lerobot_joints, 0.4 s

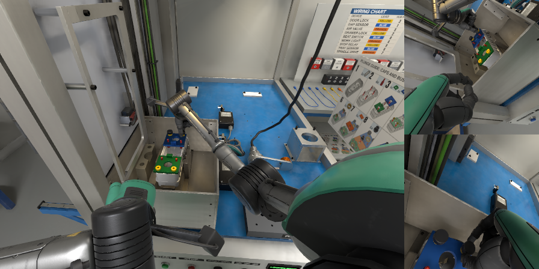R joints 43 18 -11 68 -4 -80 50, 641 -358 978, 6 4 -100, 68 -73 1, 8, tips 15 30 124, 15 63 125, 7 43 71, -10 41 63, -21 39 57. L joints 81 15 -91 130 34 -103 68, 319 -63 1073, 26 25 -93, -83 55 -9, 0, tips 33 -78 95, 29 -110 121, 5 -40 64, -10 -37 59, -22 -38 54. Torso joints 364. Base. Head -36 36. Camera 83 -51 1436, 65 -47 -60, -58 -81 2
{"right_j1.pos": 43.4, "right_j2.pos": 18.2, "right_j3.pos": -11.4, "right_j4.pos": 67.8, "right_j5.pos": -4.1, "right_j6.pos": -79.6, "right_j7.pos": 50.0, "right_grip.pos": 8, "right_thumb_x.pos": 14.9, "right_thumb_y.pos": 30.4, "right_thumb_z.pos": 124.1, "right_index_x.pos": 15.3, "right_index_y.pos": 62.8, "right_index_z.pos": 124.9, "right_middle_x.pos": 6.5, "right_middle_y.pos": 43.4, "right_middle_z.pos": 70.9, "right_ring_x.pos": -9.9, "right_ring_y.pos": 40.5, "right_ring_z.pos": 62.7, "right_little_x.pos": -21.1, "right_little_y.pos": 39.1, "right_little_z.pos": 56.5, "left_j1.pos": 80.7, "left_j2.pos": 14.9, "left_j3.pos": -90.8, "left_j4.pos": 130.5, "left_j5.pos": 33.8, "left_j6.pos": -103.4, "left_j7.pos": 68.5, "left_grip.pos": 0, "left_thumb_x.pos": 32.6, "left_thumb_y.pos": -77.6, "left_thumb_z.pos": 94.6, "left_index_x.pos": 28.7, "left_index_y.pos": -109.6, "left_index_z.pos": 121.3, "left_middle_x.pos": 5.4, "left_middle_y.pos": -40.3, "left_middle_z.pos": 64.3, "left_ring_x.pos": -9.7, "left_ring_y.pos": -37.4, "left_ring_z.pos": 58.9, "left_little_x.pos": -22.2, "left_little_y.pos": -37.8, "left_little_z.pos": 54.0, "t1.pos": 363.7, "forward.pos": 0.0, "left.pos": 0.0, "turn_left.pos": 0.0, "pan.pos": -35.6, "tilt.pos": 35.5}

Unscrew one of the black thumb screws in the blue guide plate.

{"right_j1.pos": 42.6, "right_j2.pos": 26.8, "right_j3.pos": -15.9, "right_j4.pos": 69.4, "right_j5.pos": 19.3, "right_j6.pos": -68.8, "right_j7.pos": 7.4, "right_grip.pos": 0, "right_thumb_x.pos": 16.0, "right_thumb_y.pos": 45.2, "right_thumb_z.pos": 120.0, "right_index_x.pos": 17.2, "right_index_y.pos": 47.9, "right_index_z.pos": 121.0, "right_middle_x.pos": 6.6, "right_middle_y.pos": 43.5, "right_middle_z.pos": 65.9, "right_ring_x.pos": -9.9, "right_ring_y.pos": 40.5, "right_ring_z.pos": 58.8, "right_little_x.pos": -20.8, "right_little_y.pos": 39.4, "right_little_z.pos": 53.7, "left_j1.pos": 80.6, "left_j2.pos": 14.9, "left_j3.pos": -90.9, "left_j4.pos": 130.4, "left_j5.pos": 33.6, "left_j6.pos": -103.3, "left_j7.pos": 68.5, "left_grip.pos": 0, "left_thumb_x.pos": 32.8, "left_thumb_y.pos": -77.9, "left_thumb_z.pos": 95.0, "left_index_x.pos": 29.3, "left_index_y.pos": -109.0, "left_index_z.pos": 121.3, "left_middle_x.pos": 5.4, "left_middle_y.pos": -40.3, "left_middle_z.pos": 64.2, "left_ring_x.pos": -9.5, "left_ring_y.pos": -37.6, "left_ring_z.pos": 59.6, "left_little_x.pos": -22.1, "left_little_y.pos": -37.8, "left_little_z.pos": 54.0, "t1.pos": 364.5, "forward.pos": 0.0, "left.pos": 0.1, "turn_left.pos": 0.0, "pan.pos": -35.6, "tilt.pos": 35.5}
